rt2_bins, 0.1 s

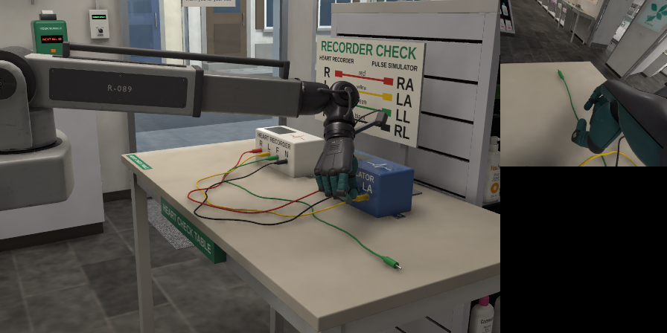R 640 -289 897, 16 -20 -97, -80 -60 -1, 5, tips 17 30 104, 18 65 105, 6 36 87, -9 31 78, -18 32 70. Base. Camera -12 -1136 1270, 43 86 -27, 89 -45 0

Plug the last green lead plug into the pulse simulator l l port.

0 124 114 127 129 128 108 241 128 128 128 128 128 128 128 128 128 128 128 128 128 128 128 128 128 128
